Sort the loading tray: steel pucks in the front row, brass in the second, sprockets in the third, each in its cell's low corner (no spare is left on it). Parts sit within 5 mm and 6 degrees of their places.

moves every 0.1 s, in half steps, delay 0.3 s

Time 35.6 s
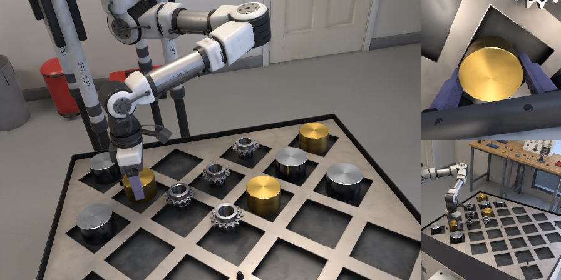C541 R444666400502599488515488402075e515598461

hold
hold
R500488502
hold
hold
hold
R500498500500500500516
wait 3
R500502502
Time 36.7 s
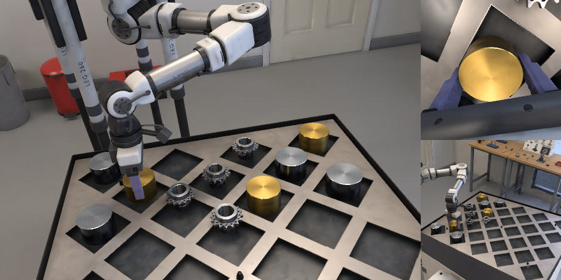C541 R444666401502599488515488402075e515598461

hold
hold
hold
hold
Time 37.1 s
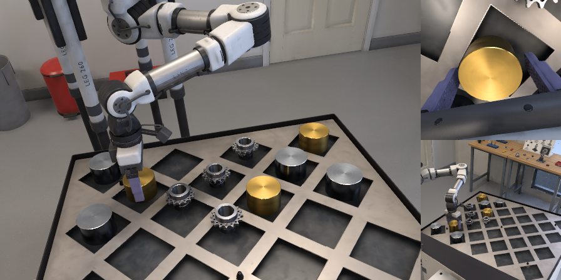C541 R444666400502599488515488402091e515597461

hold
hold
R500502500
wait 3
R500494500
R500486500
R500470502
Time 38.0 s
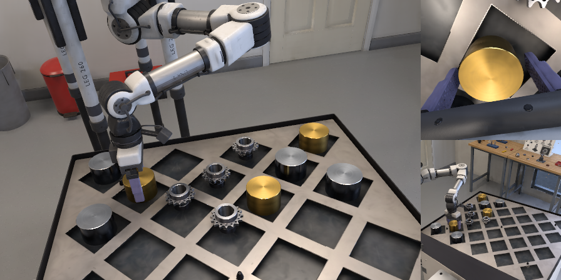C541 R444666401502599488515488402091e515598461

R498456502
R490446495
R482448481
R470462458
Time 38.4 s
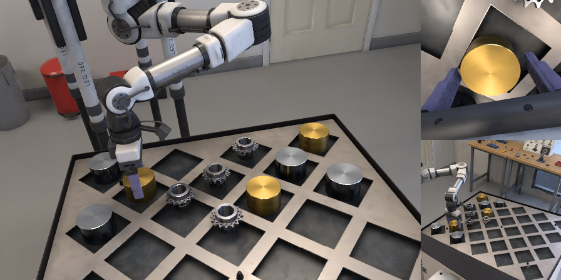C541 R444662401502599488515488402091e515596462

R461478437500500500503
R454490426
R453492422500500500504
R454492424
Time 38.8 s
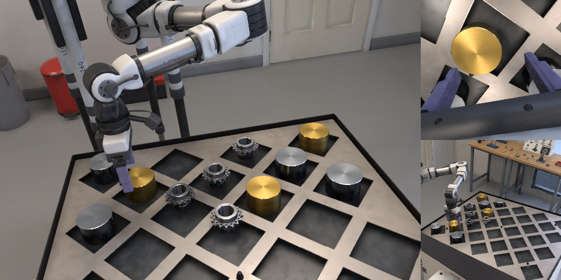C541 R440653395502599488515488402091e512591458

R456494425
R465514437
R474532452
R488546471
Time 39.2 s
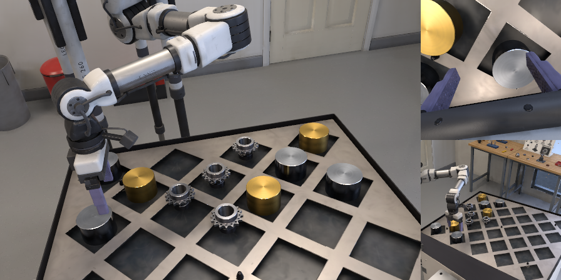C541 R430651380502599489515488402095e502591444

R497548486
R502538494
R500524498
R500512498
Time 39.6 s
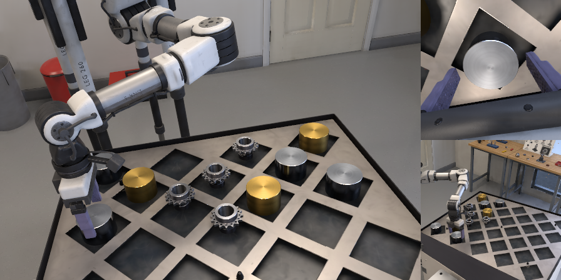C541 R426658371502599488515488402095e494594435

hold
hold
R500498500500500500460
R500498500500500500460
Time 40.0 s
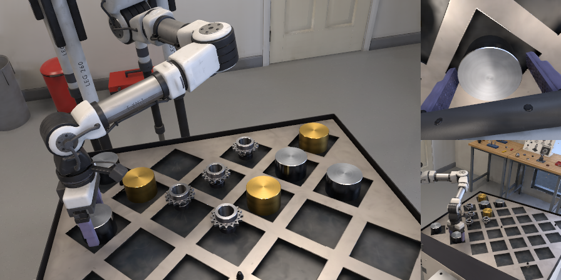C541 R426662370502599488515488402095e494596435

R500500500500500500460
R500500500500500500460
R500500500500500500460
R502500498500500500490
R502500498500500500490
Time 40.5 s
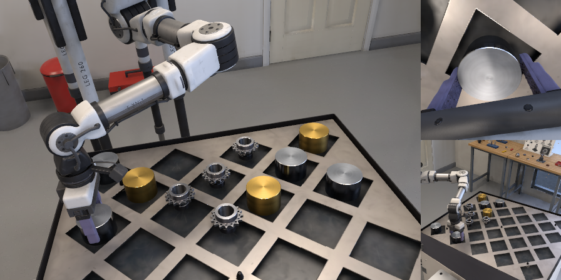C541 R426662371502599488515488402075e494596435

R502500498500500500490
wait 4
R502496498
R502492500
R500484500
R500474502
R500460502
R498450504
R498434506
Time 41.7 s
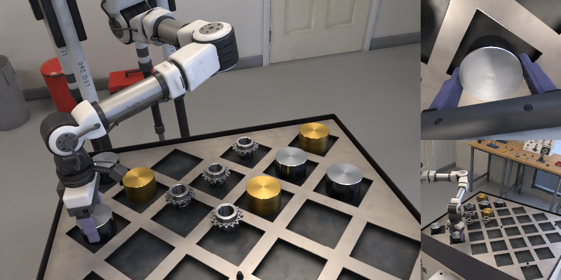C541 R426662371502599488515488402075e494596435

R499432512
R507436517
R514450529e520484522
R525462540e533494533
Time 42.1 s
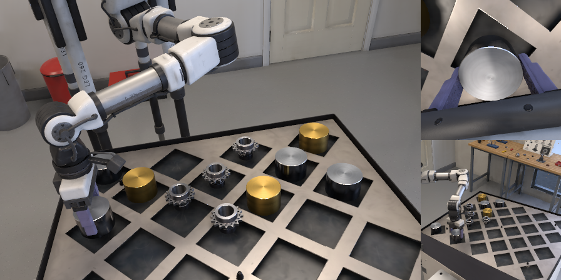C541 R426655371502599489515489402075e494593436

R532478552e539498541
R537488557e542492549
R539494559e542492553
R539494559e543498555
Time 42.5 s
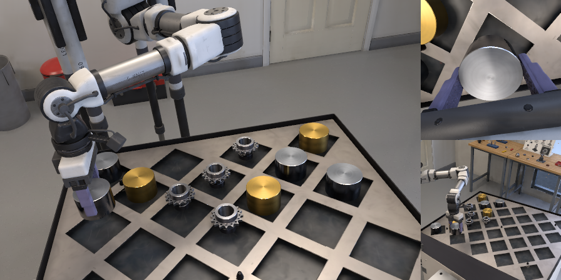C541 R428647375502599488515488402075e498589440

R541496561e543502559
R541496563e541500563
R543498563e540498567
R543496563e538496571
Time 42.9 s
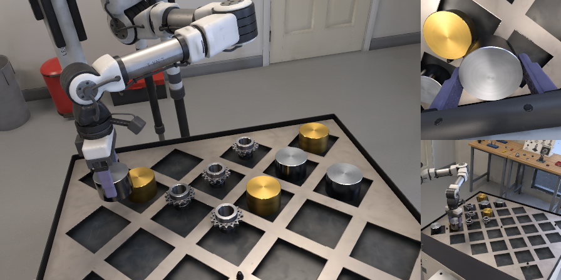C541 R436647388502599488515488402075e507589450

R543496563e534500571
R541496563e532502574
R541496563e530504578
R541496561e526506578
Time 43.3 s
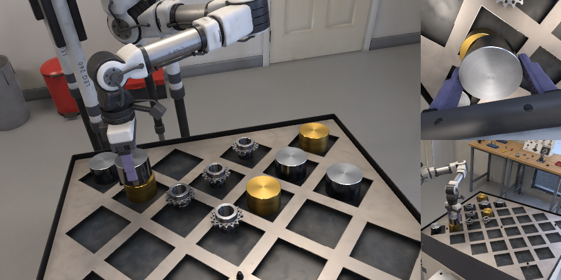C541 R445648400501599488515488402075e515590464

R541496559e523504580
R539498557e519502581
R537500555e517506581
R532510546e512512567
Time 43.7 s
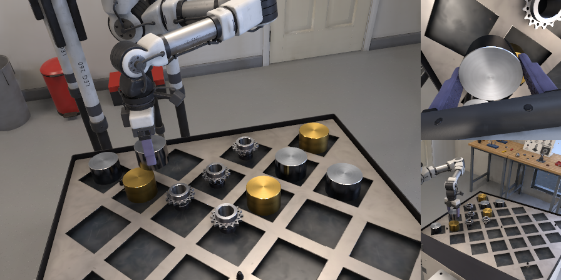C541 R454650413501599488515488402075e521592479

R525522534e508518551
R515532517e504520526
R506534505e503516510
R502530498e502512500
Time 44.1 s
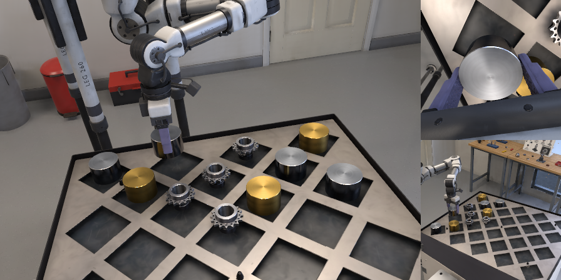C541 R461652423502599488515488402075e524594494

R500526498e502512498
R498518498e502508496
R498514500e502502500
R500506500e502502502
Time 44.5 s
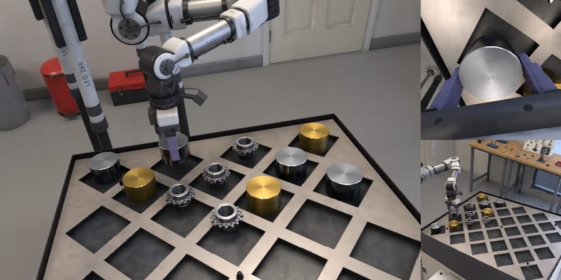C541 R464660425502599488515488402075e525598497

R500500500e502502502
hold
hold
hold
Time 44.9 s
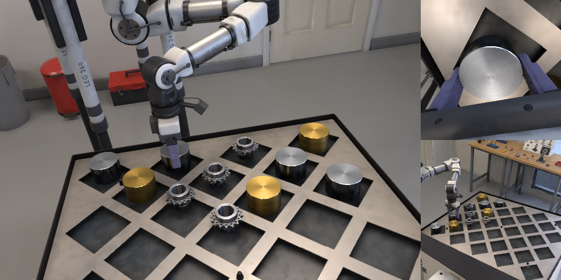C541 R464667425502599488515488402075e525601497

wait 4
R498488502498500500500
hold
hold
hold
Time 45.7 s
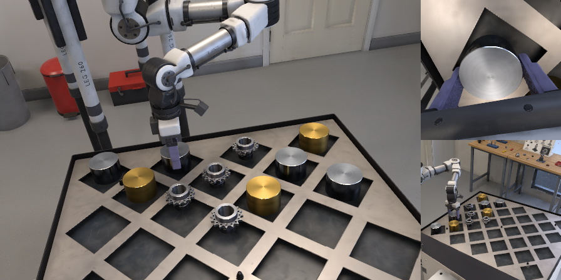C541 R464667425501599488515488402075e525601496

R500490502
R500490506
R501492510
R499492512
R499496508
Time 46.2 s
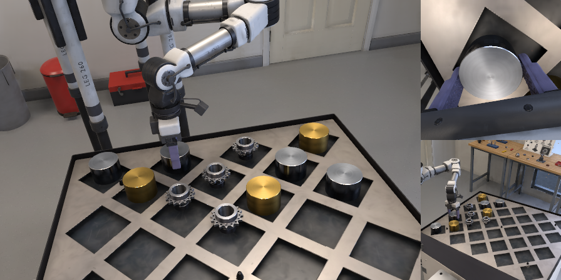C541 R464667425501599488515488402075e525601497

R500498504
R500500502
R500498502
hold
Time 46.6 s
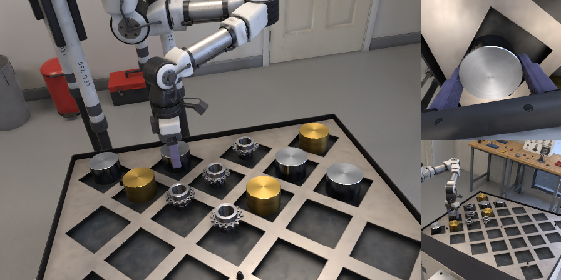C541 R463668426501599488515487402075e525602498

R502500502
hold
hold
hold
R500490500
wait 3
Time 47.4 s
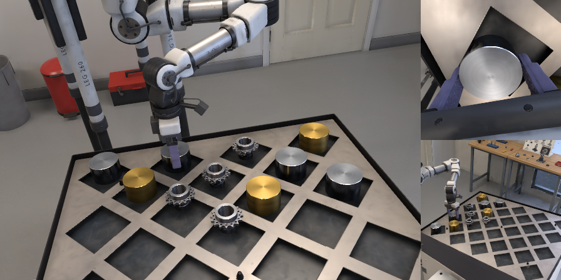C541 R463668426501599488515488402075e525602498

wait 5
R500498500500500500515
hold
hold
hold
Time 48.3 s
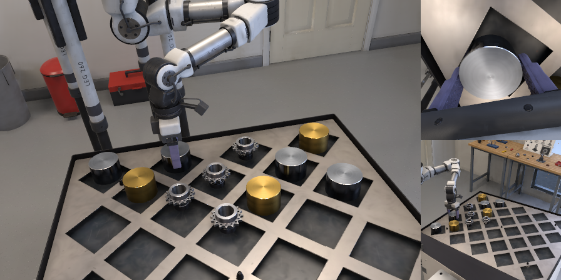C541 R464668426501599488515488402075e525602498

R498500502
hold
hold
R500500500
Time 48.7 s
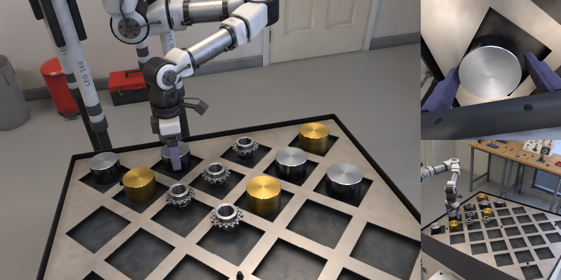C541 R464668426501599488515488402090e525601498

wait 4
R502500500
hold
hold
hold
R500498500
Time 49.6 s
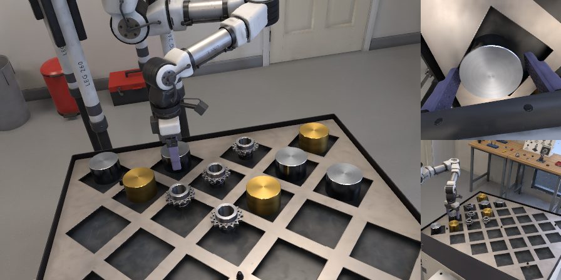C541 R463668426501599488515488402090e525602498

R500494502
R500478504
R500462504
R506448500
R515446491500500500491
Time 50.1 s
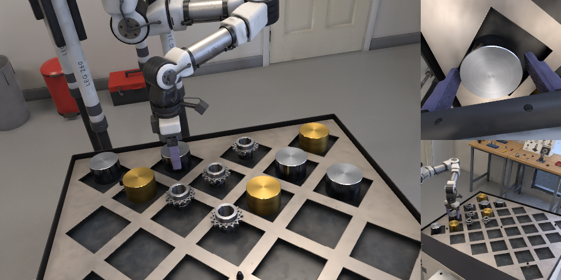C541 R464667426501599488515488402090e525601498

R534458475
R549476460500500500482
R560488449
R564492445500500500494
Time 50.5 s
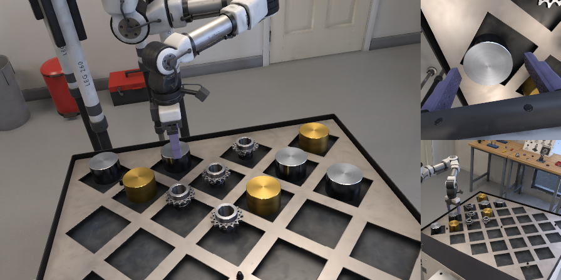C541 R466657426501599488515487402090e525596500

R564494447
R562494449
R556502453
R549512458
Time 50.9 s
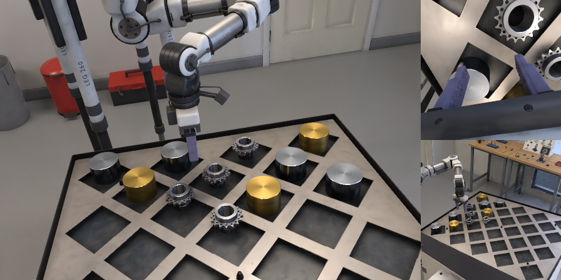C541 R478654415501599488515488402066e525595500

R532526471
R517536483e501524490
R505532492e502522496
R502524498e500518494
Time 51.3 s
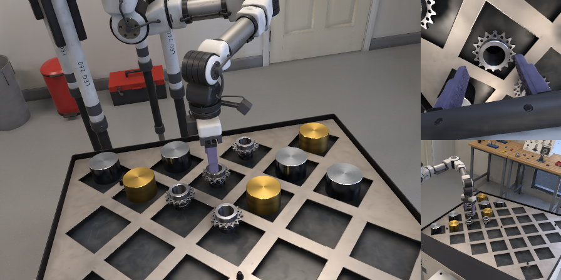C541 R488655407501599488515488402066e525596496

R500510500e500508498
hold
R500500500
R500500500500500500460
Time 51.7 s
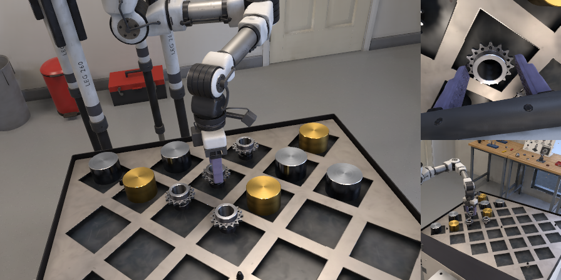C541 R490661405501599488515488402066e525600495

R500500500500500500460
R500500500500500500460
R500500500500500500460
R500500500500500500460
R500500500500500500490
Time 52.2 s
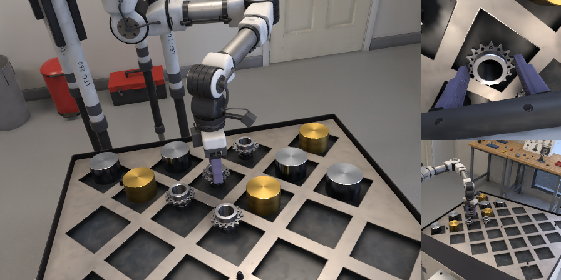C541 R490661405501599488515488402064e525601495

R500500500500500500490
R500500500500500500490
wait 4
R500496500
R500492500
R500482502
R500474502
R500466504
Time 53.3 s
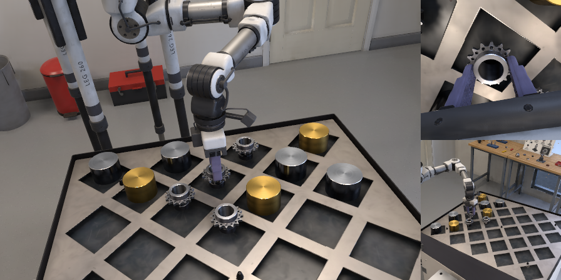C541 R490661405501599488515488402045e525601495

R498458504
R496452504
R490448503
R476454498
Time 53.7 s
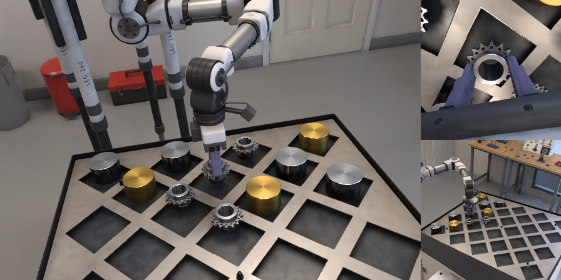C541 R490657405501599488515488402045e525599495

R459462489
R444478481
R436490475
R429496472
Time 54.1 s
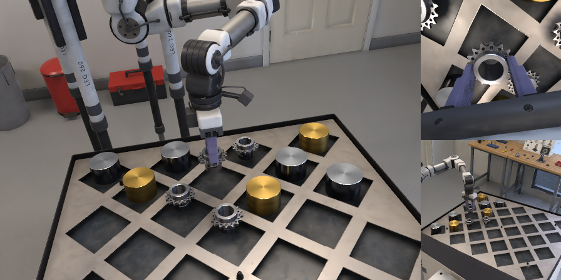C541 R488647406501599488515488402045e524593495

R427496472
R425496470
R423496470
R421494470
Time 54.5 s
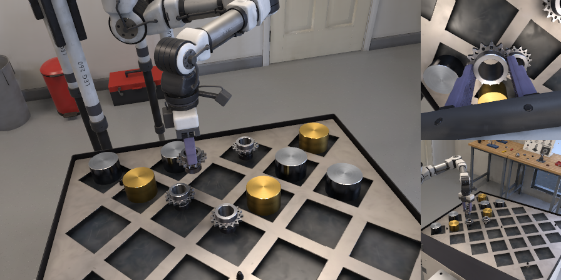C541 R475645401501599488515488402045e522590485

R421494470
R421494470
R423496470
R425496472
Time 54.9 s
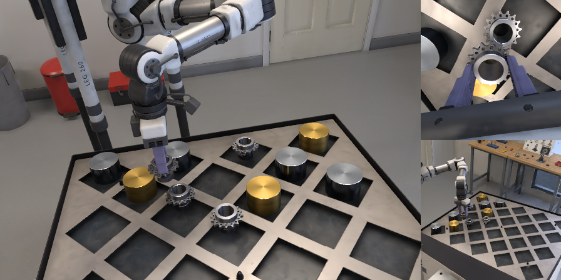C541 R460644395501599488515488402045e518588471

R427496472
R428496474
R432500474
R438506475
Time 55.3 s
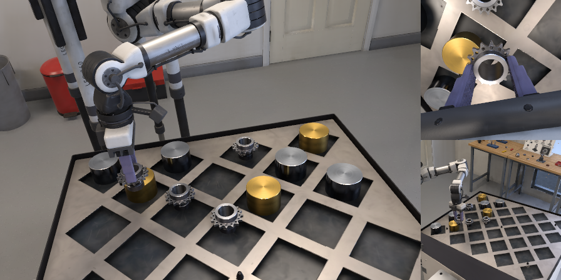C541 R446643390501599488515488402045e510586457

R444516477e462512453
R460530481
R477542486
R493544491
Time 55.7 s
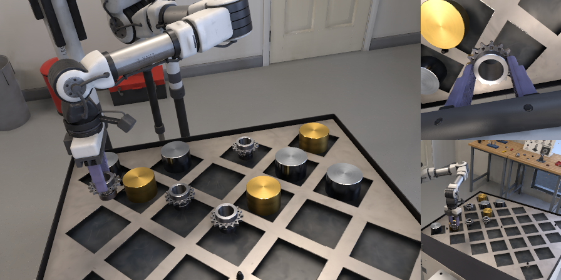C541 R430644383501599488515488402045e501585445

R498540494
R502534496
R500526498
R500518498
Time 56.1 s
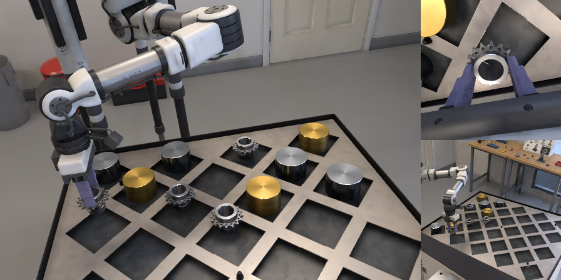C541 R424651380501599488515488402045e497589439

R500510498
hold
R500500500
hold
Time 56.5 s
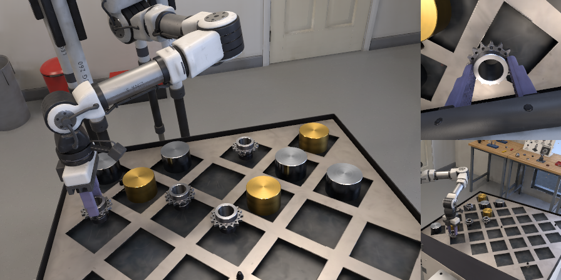C541 R424657380501599488515488402045e497592439

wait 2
R500498502
R500498506
R501500508
R501500508
R501504508
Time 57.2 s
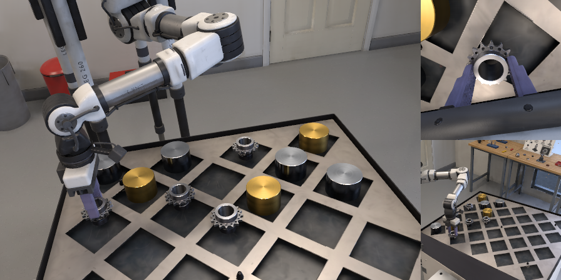C541 R424658379501599488515488402045e497593438

R500506506
R500506504
R500502500
R500500500
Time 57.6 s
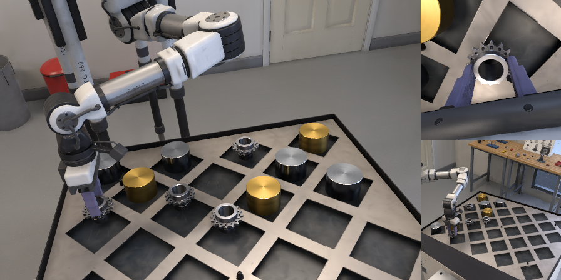C541 R425659381501599488515488402045e498593439

R500500500
hold
hold
hold
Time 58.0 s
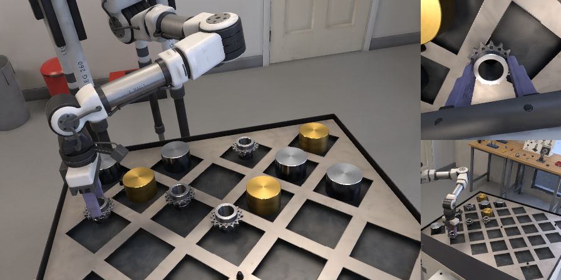C541 R425660381501599488515488402045e498593439

R500500500500500500518
hold
hold
hold
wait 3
